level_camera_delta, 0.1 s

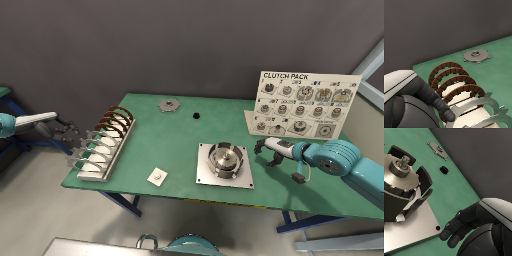R 284 479 283, -5 99 11, -43 -12 89, 40, tips 15 19 124, 23 74 125, 7 74 125. L -432 385 315, 50 87 -4, -7 0 -100, 8, tips 15 -30 124, 16 -64 125, 7 -44 74. Base. Camera 546, 0 74 68, 100 0 0

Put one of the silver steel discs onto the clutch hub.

R499500500500500500499t500500500i500500500m500500500 L501501500500500500501t500501500i500499500m500500500 B500500500
